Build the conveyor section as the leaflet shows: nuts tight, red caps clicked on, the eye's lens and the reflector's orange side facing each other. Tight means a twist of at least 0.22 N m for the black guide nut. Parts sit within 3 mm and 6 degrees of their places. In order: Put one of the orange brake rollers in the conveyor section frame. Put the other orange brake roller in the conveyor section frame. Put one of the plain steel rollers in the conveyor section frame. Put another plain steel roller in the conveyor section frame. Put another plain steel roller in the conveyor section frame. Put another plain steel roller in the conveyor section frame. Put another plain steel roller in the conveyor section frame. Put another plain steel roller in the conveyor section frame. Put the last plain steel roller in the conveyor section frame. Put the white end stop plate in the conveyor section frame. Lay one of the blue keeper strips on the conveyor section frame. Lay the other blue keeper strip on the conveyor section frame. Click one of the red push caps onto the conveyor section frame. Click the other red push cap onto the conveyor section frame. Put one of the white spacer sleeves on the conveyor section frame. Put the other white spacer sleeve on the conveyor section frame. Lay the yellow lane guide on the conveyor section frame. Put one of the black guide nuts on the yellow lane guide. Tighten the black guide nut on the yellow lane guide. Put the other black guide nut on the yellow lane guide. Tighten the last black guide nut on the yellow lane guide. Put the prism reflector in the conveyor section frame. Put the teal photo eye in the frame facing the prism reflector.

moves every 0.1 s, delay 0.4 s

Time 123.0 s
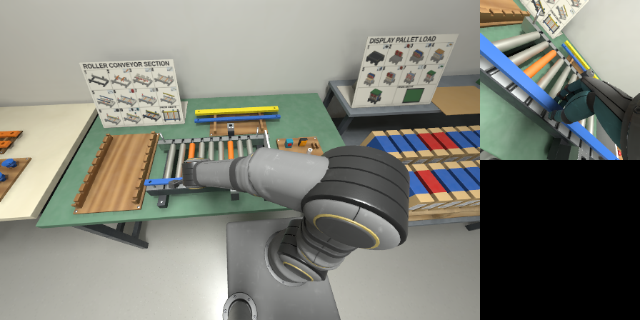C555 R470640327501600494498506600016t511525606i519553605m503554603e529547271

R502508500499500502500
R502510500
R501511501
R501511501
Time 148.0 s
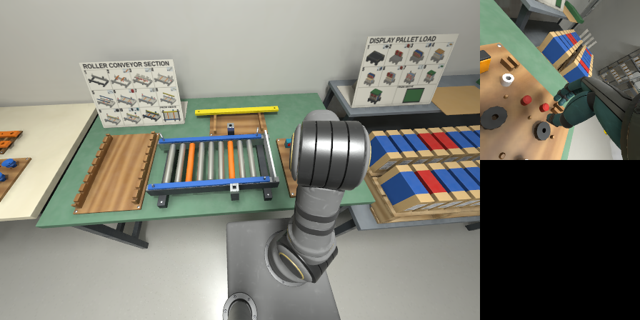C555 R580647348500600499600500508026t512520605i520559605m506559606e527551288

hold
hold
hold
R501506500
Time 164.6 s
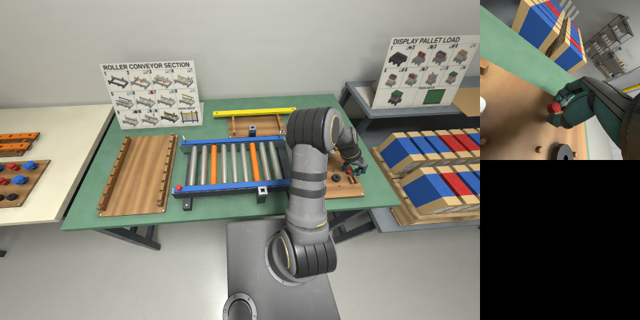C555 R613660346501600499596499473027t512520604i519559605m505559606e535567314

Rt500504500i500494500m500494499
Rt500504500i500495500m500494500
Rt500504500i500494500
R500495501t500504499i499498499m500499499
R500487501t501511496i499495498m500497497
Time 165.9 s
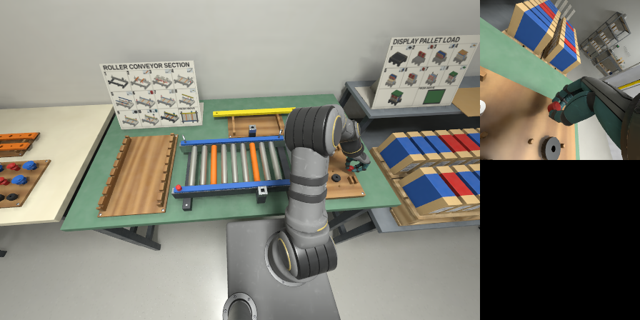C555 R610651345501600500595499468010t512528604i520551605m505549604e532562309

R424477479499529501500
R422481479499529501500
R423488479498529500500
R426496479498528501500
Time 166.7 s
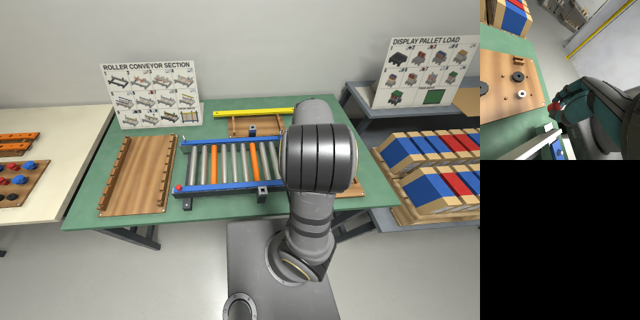C555 R566633334501600501565500424010t512528604i520551605m505549605e523550285

hold
R500502500500501501500
hold
hold
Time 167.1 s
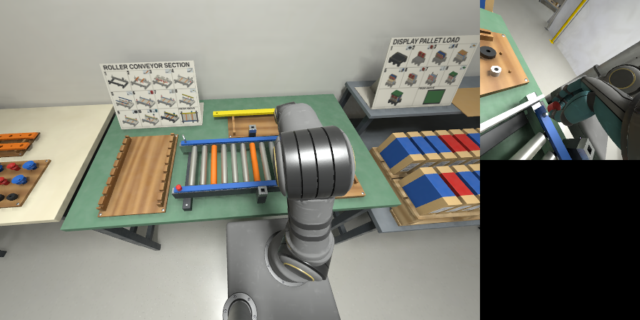C555 R546636328501600500543499410010t512528604i520551605m505549605e521551284

R500504501501500500500
R500510501502500499500
R500514500
R501516500
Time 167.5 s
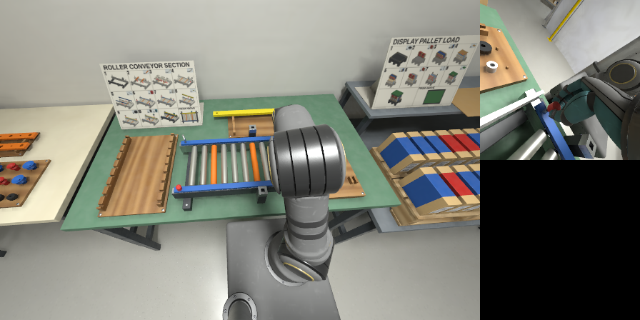C555 R545638328500600499541499409010t512528604i520551605m505549605e519551285

R501513500
R501511501
R500508501
R500507501
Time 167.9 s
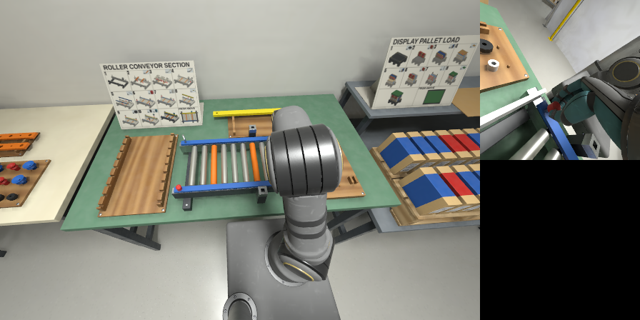C555 R545640328501600501541500409010t512528604i520551605m505549605e518552286

hold
hold
hold
R500502501
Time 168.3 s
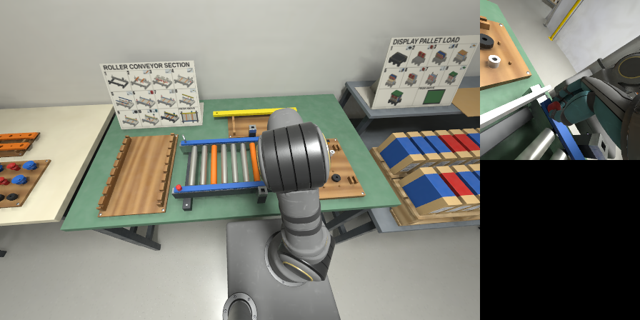C555 R545644328501600501541500409010t512528604i520551605m505549605e516553288

R500499501
R500498501
R500497501
hold
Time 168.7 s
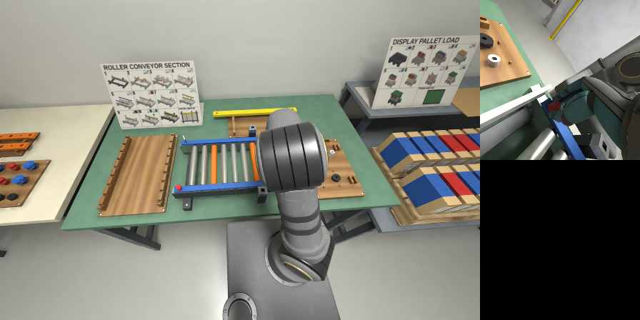C555 R545644328501600501541500409010t512528604i520551605m505549605e516553288

hold
hold
R500500500
hold
hold
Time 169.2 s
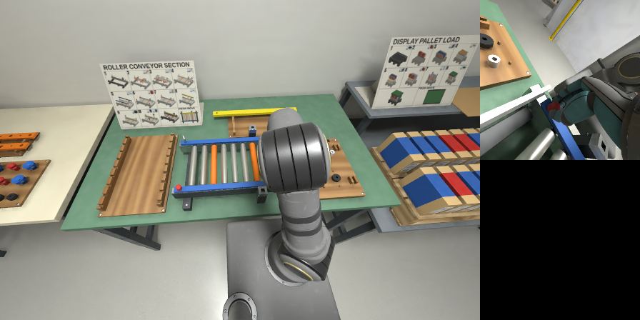C555 R545644328501600501541500409010t512528604i520551605m505549605e516553287

hold
R500499501t501510497i499493498m500495498
R500498501t500502500i500499500m500499500
Rt500499500i500501500m500501500
R501498501t500499500i500501500m500502500
Rt500498499i500502499m500502499
R501499501t500498500i500502500m500502500
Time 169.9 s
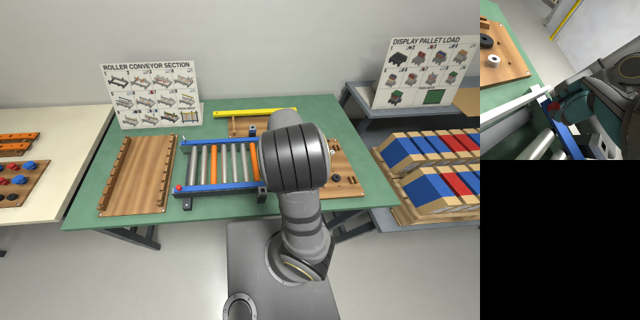C555 R545644328501600501541500409011t513527604i520552606m505549605e516553287

Rt500493500i499507500m500508500
Rt500495500i500506500m500509500
Rt500496500i500504500m500507500
Rm500502500
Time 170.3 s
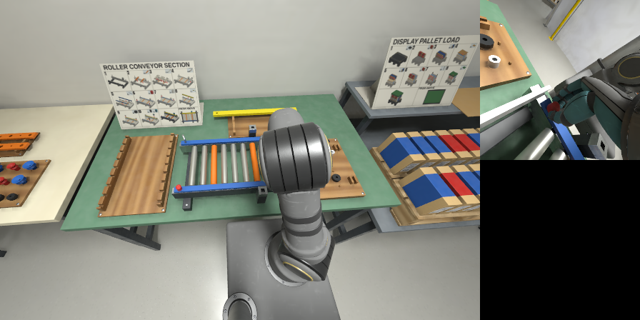C555 R545643328501600501541501409015t513525604i520554606m505552605e517553287

R500497500
R501489500
R504480503500497500500
R514474511500493500500
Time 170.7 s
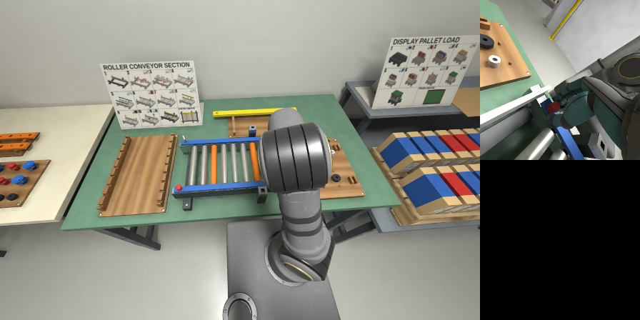C555 R545643328501600501541501409028t512520604i520560606m505560605e517553287

R526476521500486500500
R542484532500478500500
R553493540500472500500
R559502545500469500500
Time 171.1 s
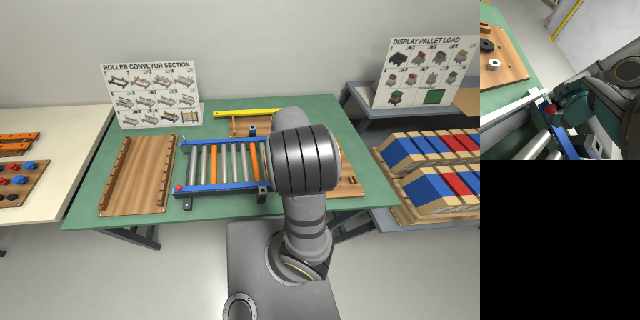C555 R546640328501600501541501409028t512519604i520560606m505560605e519552286

R561508547500467500500
R562513547500467500500
R562517546500467500500
R561520546500467499500
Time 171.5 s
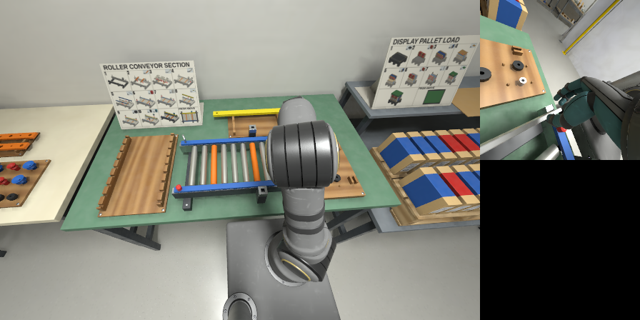C555 R559634339500600501563501422028t512519604i520560606m505560605e519552288

R559522545500468499500
R556524542501470499500
R549525537501474500500
R538524528501480500500
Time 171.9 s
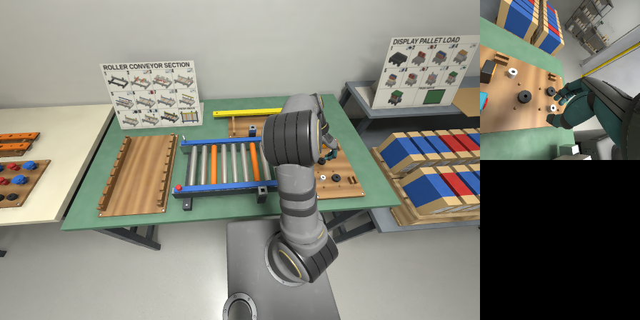C555 R579638354499600500587501450028t512519604i520560606m505560605e520558300

R525520519501486500500
hold
R505506504
hold
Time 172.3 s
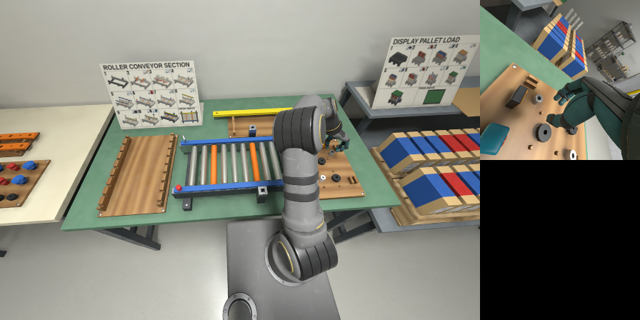C555 R597646367500600499598500481028t512519604i520560606m505560605e527565312

hold
hold
R501506500
R502512499501500499500
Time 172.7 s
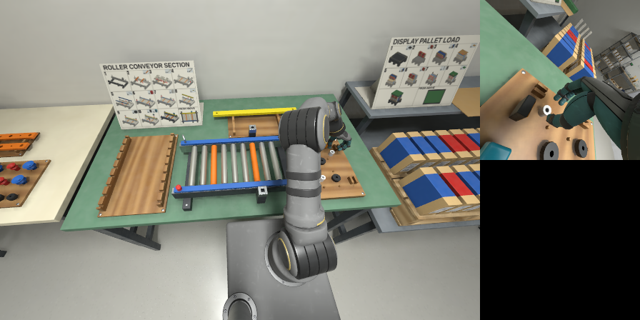C555 R601650370500600499599500490028t512519604i520560606m505560605e531569316

R502517499
R501518499
R501517500
R501515500
R501510500
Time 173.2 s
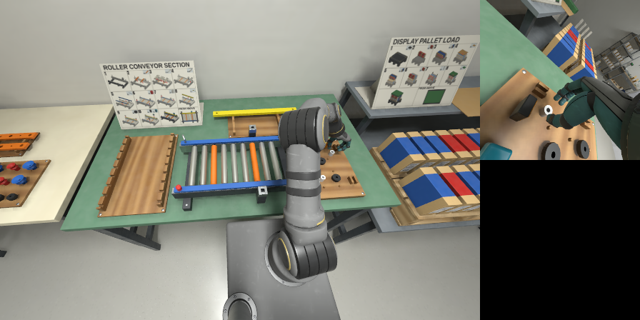C555 R602652370500600500599500490028t512519604i520560606m505560605e531569316

hold
hold
hold
Rt500503500i500496500m500497500
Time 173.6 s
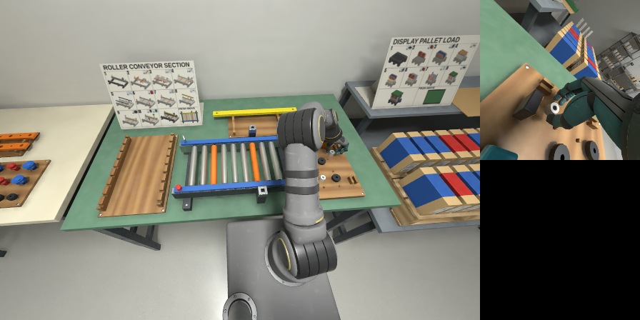C555 R602657370501600500599499490028t512519604i520560606m505560605e531572318

Rt500505500i500494500m500495500
Ri500494500m500495500
Rt500504500i500494500m500495500
Rt500503500i500494500m500495500
Rt500503500i500494499m500495500
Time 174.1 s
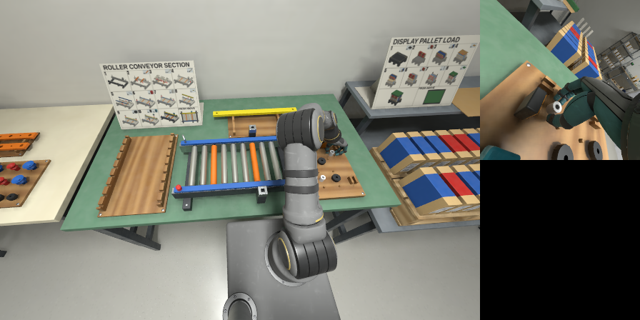C555 R602659370501600501599499490028t512519604i520560606m505560605e531573319

R500498500t500499500i500499499m500495500
R499490500t501503499i499497499m500499499
R496481501500498500500t501509498i499495499m500498499
R484469503500492500500t502515496i499493498m500496498
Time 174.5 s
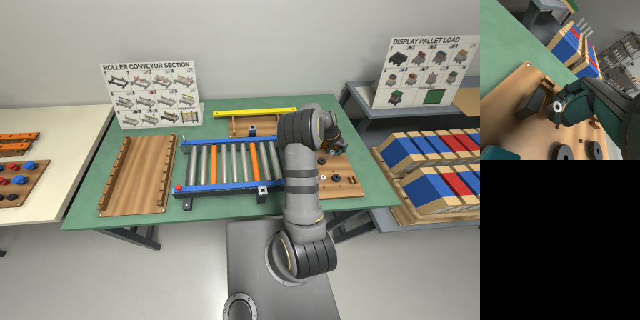C555 R602659370501600501599499490016t512524604i520552606m505553605e531573319

R469463506500484500500t501515496i499492498m500495498
R451459510500475500500i499492497m499494497
R438459512500469500500m499493497
R430462514499465500500t502513496i498492497
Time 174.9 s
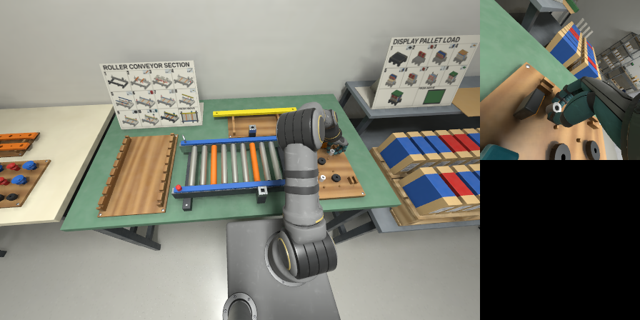C555 R602656370501600501600500490015t513524604i520551606m505551605e531571318

R427465514499464500500t503513496
R426468515499463500500
R426470515500463501500
R428474514500464501500
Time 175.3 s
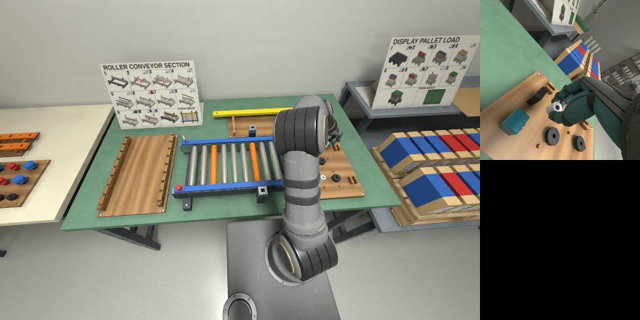C555 R591645373501600501600499509012t512526604i521550606m505551605e526561307

R432479513500466501500
R445488511500473501500
R460496508500480501500
R477501505500489501500
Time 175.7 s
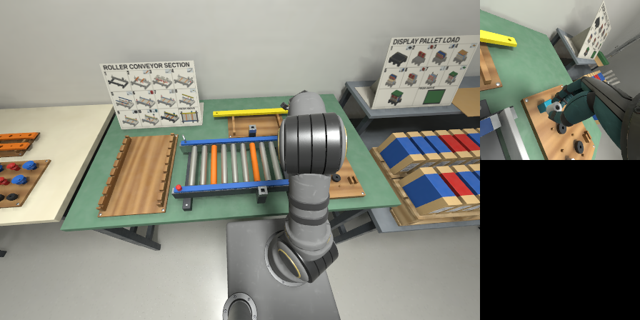C555 R564633378501600501585499553012t512526604i520550605m505550605e525553293

hold
hold
hold
hold
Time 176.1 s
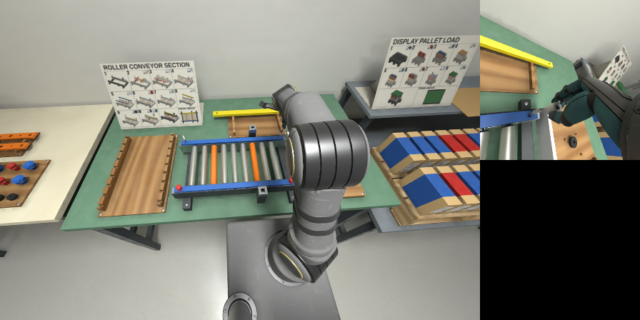C555 R545627381500600501564499577012t512526604i520550605m505550605e526551287

hold
hold
R502500500
hold
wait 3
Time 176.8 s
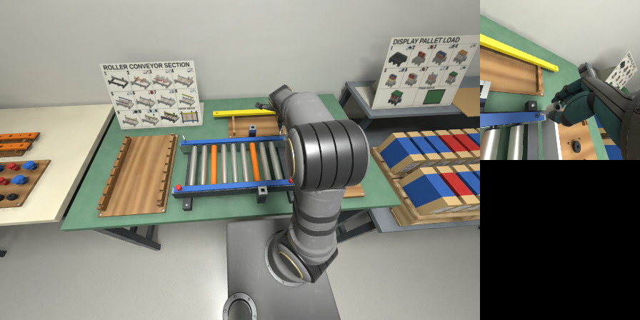C555 R541628382499600501559500581012t512526604i520550605m505550605e526551287

R501506501501499500500
R502512502
R502517502
R502518501
R501518500
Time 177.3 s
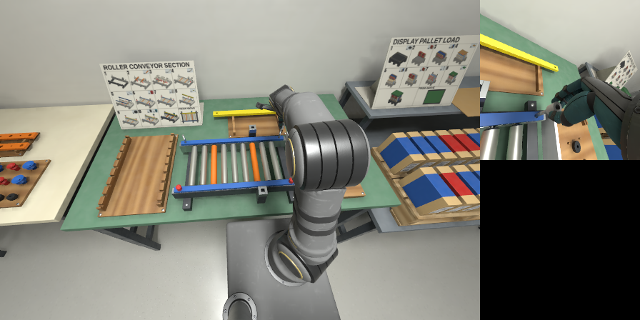C555 R542628382499600501559500581012t512526604i520550605m505550605e526551287

R501517500
R501517500
R500517500
R500517500
